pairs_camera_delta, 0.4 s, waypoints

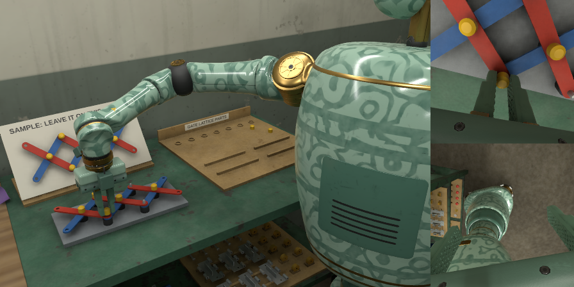R 712 -135 940, 3 91 42, 82 22 -53, 110. L -269 161 1018, 3 91 42, 84 -25 49, 16. Base. Camera 628, -3 -91 -42

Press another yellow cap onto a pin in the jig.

R: position x=+0 y=+0 z=+1 | L: position x=+0 y=+7 z=+4 rotation rx=+0.0 ry=+0.4 rz=+0.0 grip=-15 | base forward=+0 left=+0 turn_left=+0.0
